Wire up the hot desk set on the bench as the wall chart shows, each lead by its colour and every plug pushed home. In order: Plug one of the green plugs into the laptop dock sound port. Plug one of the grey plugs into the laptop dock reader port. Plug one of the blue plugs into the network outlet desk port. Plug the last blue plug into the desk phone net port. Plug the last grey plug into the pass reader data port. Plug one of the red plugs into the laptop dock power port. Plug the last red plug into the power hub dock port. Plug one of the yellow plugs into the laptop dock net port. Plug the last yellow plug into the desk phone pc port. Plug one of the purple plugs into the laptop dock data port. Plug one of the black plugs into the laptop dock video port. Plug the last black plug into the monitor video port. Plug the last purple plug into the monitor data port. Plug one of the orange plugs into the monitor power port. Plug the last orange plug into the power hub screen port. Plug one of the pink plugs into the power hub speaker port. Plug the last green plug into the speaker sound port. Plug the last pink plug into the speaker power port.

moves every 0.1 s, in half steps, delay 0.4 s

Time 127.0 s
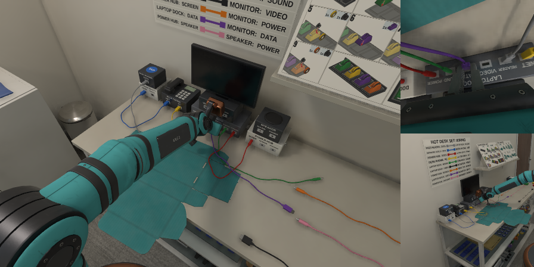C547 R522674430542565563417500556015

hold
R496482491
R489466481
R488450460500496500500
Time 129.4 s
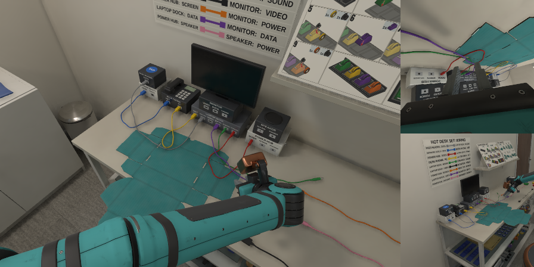C547 R538663351474569568407501463031

R534516362502448507500
R525516390500458506500
R516512422498470504500
R508506455
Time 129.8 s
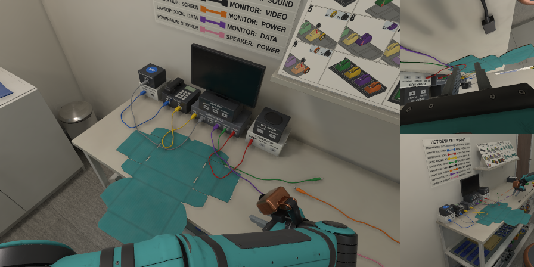C547 R546665323450566556426501433031

R505502479497490502500
R500500493
hold
hold
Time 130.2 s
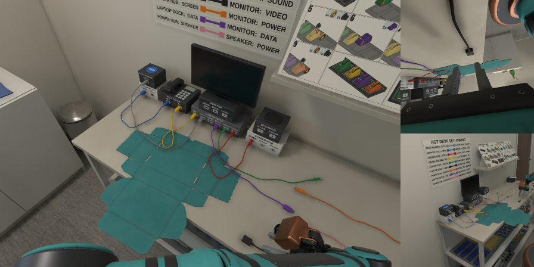C547 R550667306437563545443501418031

hold
hold
hold
R496498501
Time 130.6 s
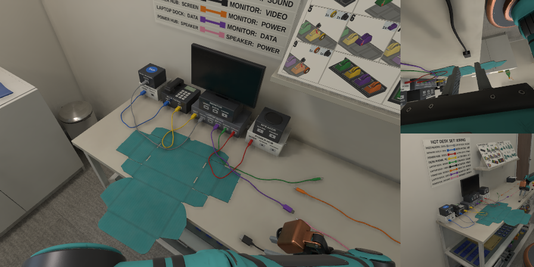C547 R551668304435563543445500416031

hold
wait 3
R482510512
R463522524499500498500
R442538536
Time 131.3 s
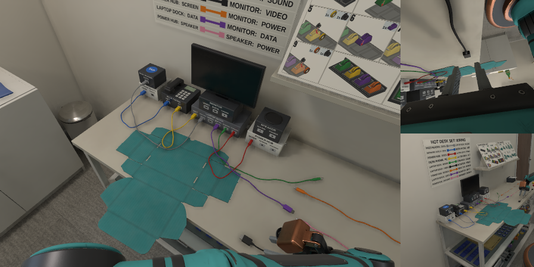C547 R550668304435563542445500416031

R435544540
R444546535
R462542525
R477530515
R487522509
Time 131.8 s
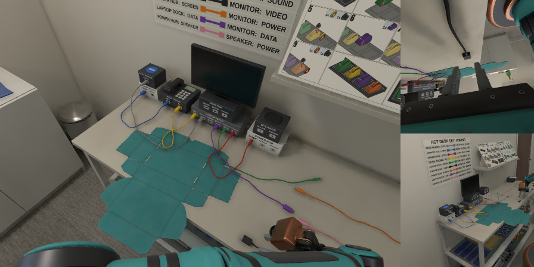C547 R546671307435563542445499416031

hold
hold
hold
R497498499
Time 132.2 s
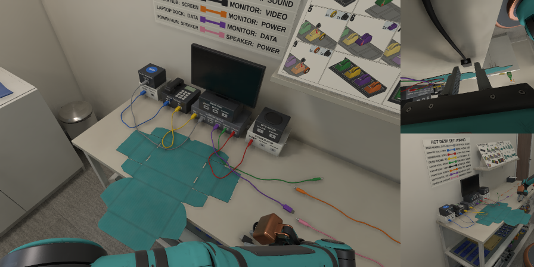C547 R539678312435564542445499416031

hold
hold
R497498499500500500469
hold
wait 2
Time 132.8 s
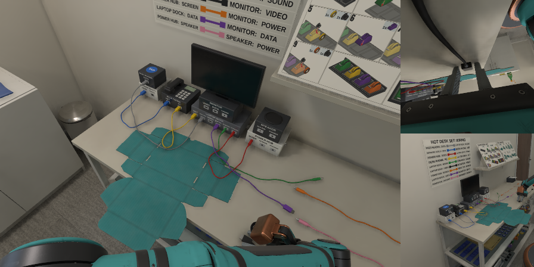C547 R538680313435564542445499416031

R497486502
R496466505499502498500
R490450525499510498500
R480442561498524497500
R467446602498540497500
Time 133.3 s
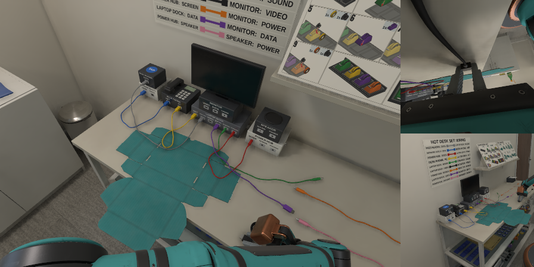C547 R538679313435563542445499416019

R458450636496554495500
R454454656497562493500
R452458663496566493500
R452460667497568495500
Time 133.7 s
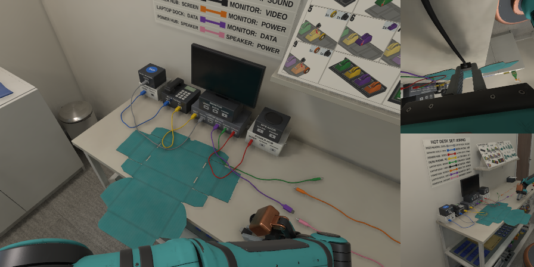C547 R537673318439565546439499420019

R451464666498570496500
R451466667498570496500
R454468667497570496500
R454472667499570497500
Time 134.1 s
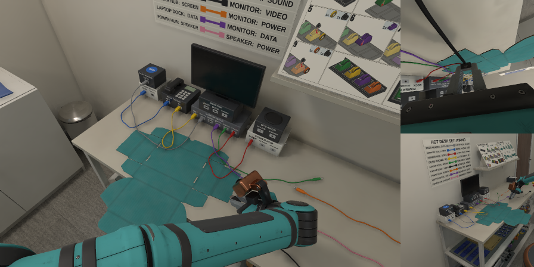C547 R530666342458568560417499444019

R457476667501570498500
R456480661504566499500
R457488653504562498500
R459496643506556498500
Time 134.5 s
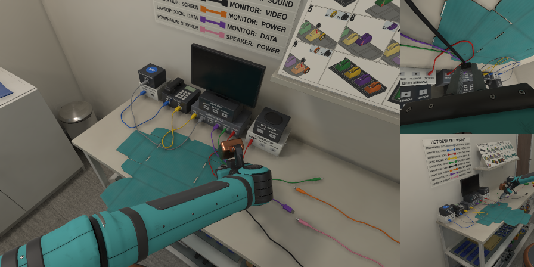C547 R522661372487571569401499483019

R466504630508550497500
R471506617509544496500
R475512604509538496500
R478518593509534495500
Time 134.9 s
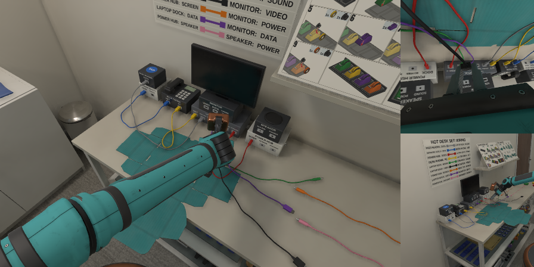C547 R516659397512571569402499518019

R479524585509530496500
R485530579509526496500
R488536571507522496500
R497542561505518497500
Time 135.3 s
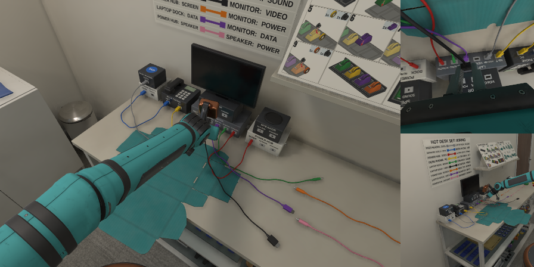C547 R512661414530568567409500540019

R503546549505512497500
R508542535504508500500
R510534522
R508518512
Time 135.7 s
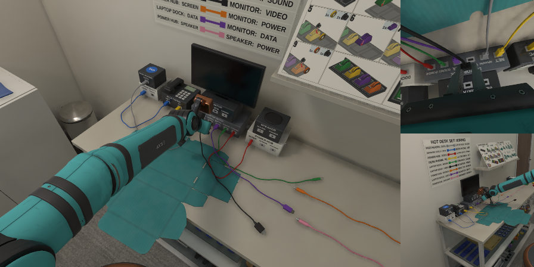C547 R510666425539565565414500551019

R505508504500500500500
hold
hold
hold
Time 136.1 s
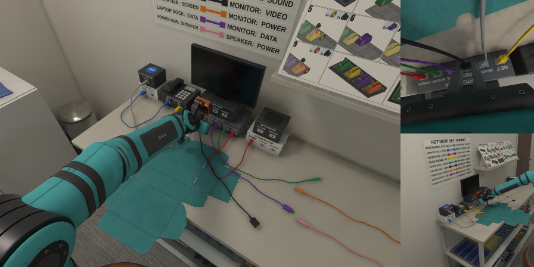C547 R511673431542564564417500555019

hold
hold
R502496496
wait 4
R502498499
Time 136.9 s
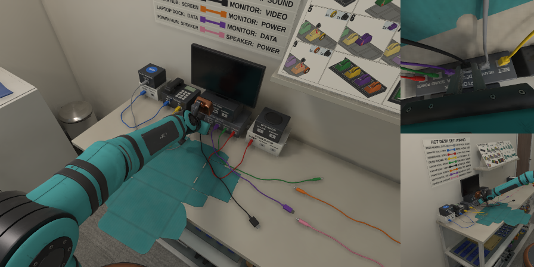C547 R511674432542564564416500555019

R504498502
R507498507
R507498510
R508498512
R507498510
R508496509
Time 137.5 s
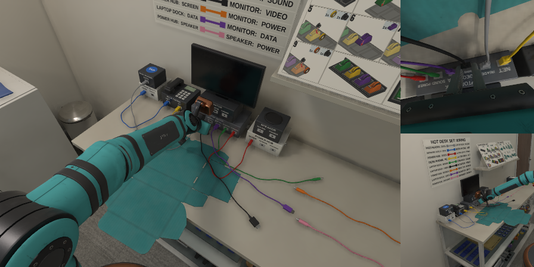C547 R512674432542564564416500555019

R509498511
R509498511
R510498512
R510498512
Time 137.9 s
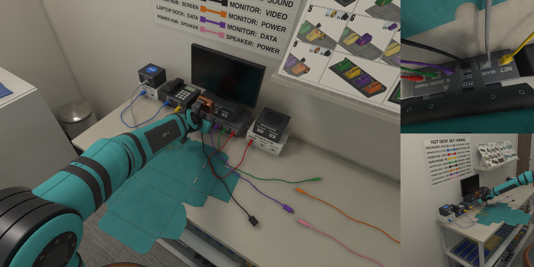C547 R513674434542564564416500555019

R509498511
R499498498500500500500
hold
hold
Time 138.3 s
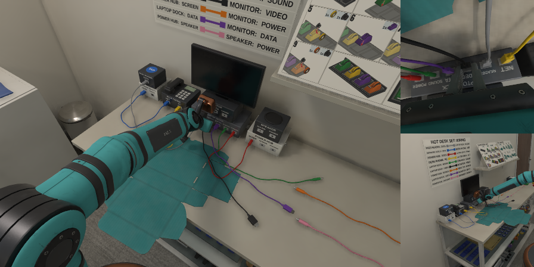C547 R514674435542564564416500555019

hold
hold
hold
R502498499500500500514
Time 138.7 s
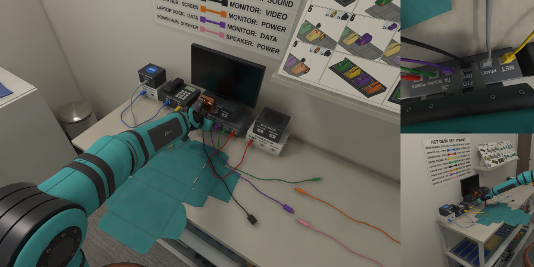C547 R514674435542564564416500555019

R502498499500502500508
hold
hold
R498496497502500499500
R499496498502500499504
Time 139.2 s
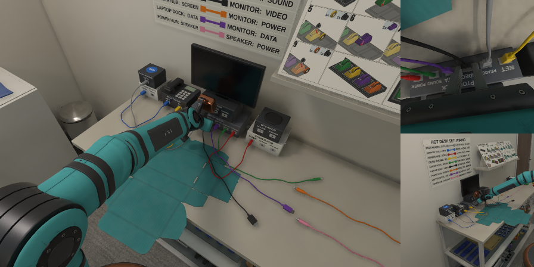C547 R514674436542564564416500555033

hold
R496486491500500500500
R489470481
R491454461498508501500
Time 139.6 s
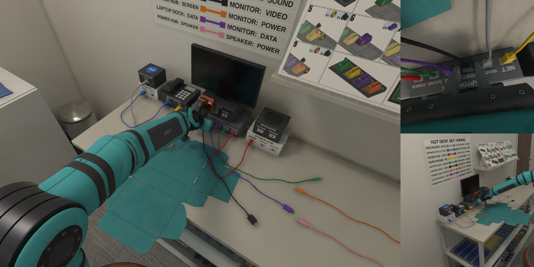C547 R514674436542564564417500556027

R495446438498522501500
R508456420497538502500
R521468406497552502500
R531482401497560503500
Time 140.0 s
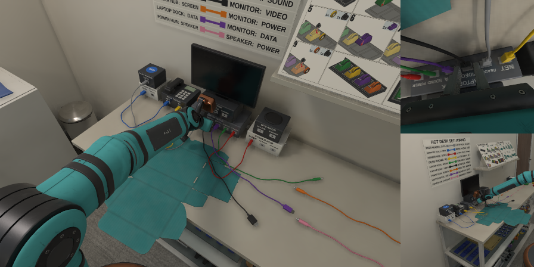C547 R513672434543564564417500556027

R535488399497566503504
R533490398497568503500
R531490396499568502500
R529490396499568502500
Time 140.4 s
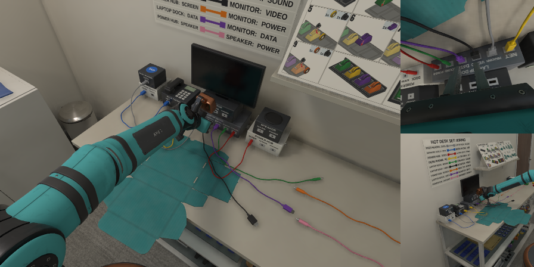C547 R515665422553566553430500571027

R529492396498568499500
R529494398498568499500
R528496396499568498500
R526496395498568498500
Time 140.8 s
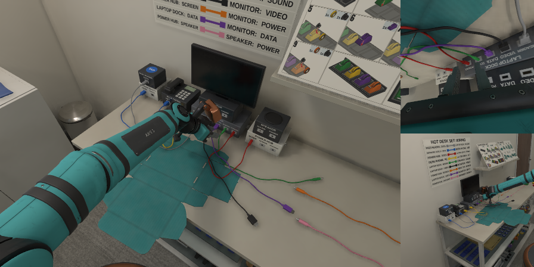C547 R520664406567567530459499591031

R524496396498568498500
R522496396498568498500
R521496398498568498500
R520496397498568498500
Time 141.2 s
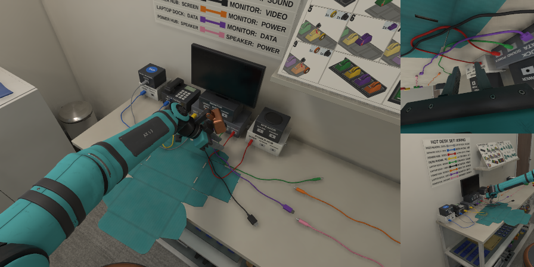C547 R524663392574567508490499600031

R519496397498568499500
R516496397497568497500
R517496398496568497500
R514496405496564498500
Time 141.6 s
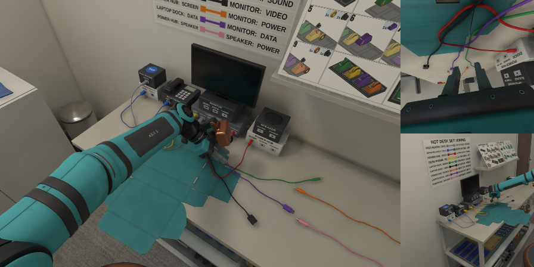C547 R528663376572566480527499596031

R513496413496558498500
R511496428497548500500
R507496443497538500500
R505496463497526500500
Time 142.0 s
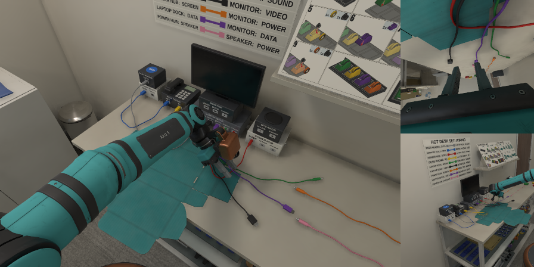C547 R531662360561565455560499580031

hold
hold
hold
R509510482
